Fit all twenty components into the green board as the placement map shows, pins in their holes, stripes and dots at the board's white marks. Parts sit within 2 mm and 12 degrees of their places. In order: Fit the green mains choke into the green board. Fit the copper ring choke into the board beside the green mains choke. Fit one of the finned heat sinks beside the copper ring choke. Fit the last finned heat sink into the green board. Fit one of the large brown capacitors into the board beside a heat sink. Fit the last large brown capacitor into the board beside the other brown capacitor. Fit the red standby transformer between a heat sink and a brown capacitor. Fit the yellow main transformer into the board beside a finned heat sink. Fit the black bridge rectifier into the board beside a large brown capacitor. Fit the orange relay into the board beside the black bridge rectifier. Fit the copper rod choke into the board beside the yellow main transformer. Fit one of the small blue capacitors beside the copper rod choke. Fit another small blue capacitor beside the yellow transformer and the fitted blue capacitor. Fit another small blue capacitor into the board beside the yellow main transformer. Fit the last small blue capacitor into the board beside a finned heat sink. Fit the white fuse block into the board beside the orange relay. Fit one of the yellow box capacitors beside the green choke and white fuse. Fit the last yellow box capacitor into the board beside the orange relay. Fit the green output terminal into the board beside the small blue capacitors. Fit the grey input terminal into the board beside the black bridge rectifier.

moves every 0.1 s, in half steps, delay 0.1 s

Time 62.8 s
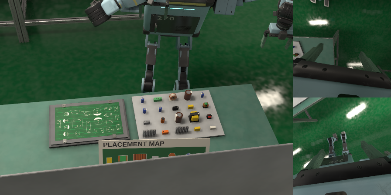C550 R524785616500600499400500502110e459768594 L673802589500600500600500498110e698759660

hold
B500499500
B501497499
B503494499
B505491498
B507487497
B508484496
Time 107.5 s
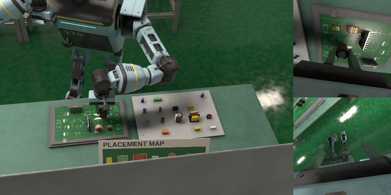C550 R398785580500600499402500519110e331768569 L465839505501600499401501489034e535798536

L481522491500490502500
L494512496
L500502500498500500500
hold
hold
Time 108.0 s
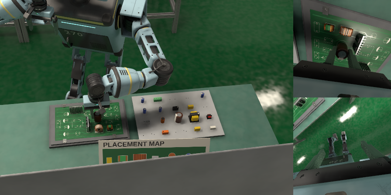C550 R398785580500600499402500519110e331768569 L463842504501600498401500485034e533799535

hold
L500508500
L500514500
L500516500
L500512500
L500510500
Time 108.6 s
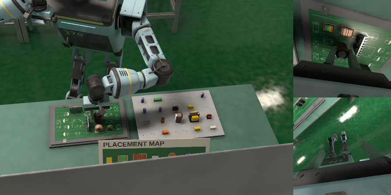C550 R398785580500600499402500519110e331768569 L463845503501600498401500485034e533801536

L500508500
hold
hold
L500502500500502500515
L500502500500502500512
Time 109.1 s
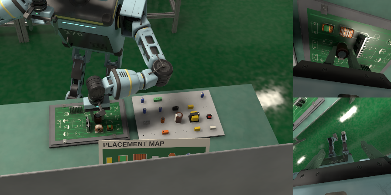C550 R398785580500600499402500519110e331768569 L463846503501600498401500486038e533801536

hold
hold
L500490500
L500472500
L502454500
L508442501502504500500
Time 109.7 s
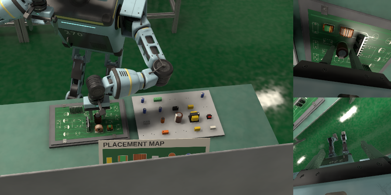C550 R398785580500600499402500519110e331768569 L463842504501600498401500486046e533799535

L526452502502512500500
L554476502500526500500
L587496506500540500500
L615500508500554500500
L627498509500560500500e597488565
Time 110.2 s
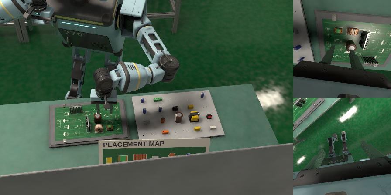C550 R398785580500600499402500519110e331768569 L477835504501600498400501510046e547796542

L629498509500562500500e591484572
L631498510500564500500
L631500510500564500500
L633500510500564500500
L629500511500562500500
